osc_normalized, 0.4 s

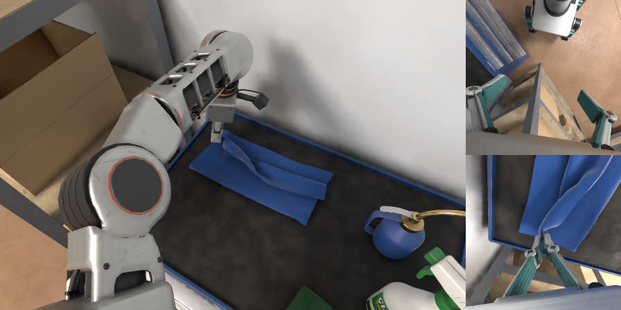R 706 -478 55, 13 14 -98, -96 26 -9, 4. L 419 -18 215, 0 0 -100, 0 100 0, 144. Camera 205 -431 659, 58 -10 -81, -24 -97 -5

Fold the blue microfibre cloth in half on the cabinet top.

[0.024, 0.002, -0.048, -0.034, -0.006, -0.017, 0.92, 0.000, 0.000, 0.000, 0.000, 0.000, 0.000, -1.00]
